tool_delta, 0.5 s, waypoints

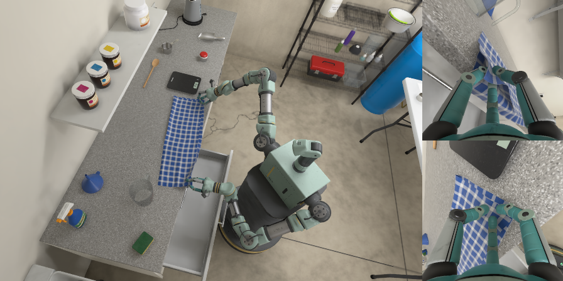R 76 1399 1144, -65 74 17, 72 67 -19, 16, tips 0 -16 147, 14 8 146, -14 8 146. L 20 1409 545, -96 15 26, -14 -99 4, 0, tips 0 8 148, 3 -3 146, -6 -4 148. Camera 2348, 9 86 50, 99 -10 0

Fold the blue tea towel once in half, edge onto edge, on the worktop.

R500499502500500500501i500500500m500501500 L501504505508499500547t500468477i467520467m537522464
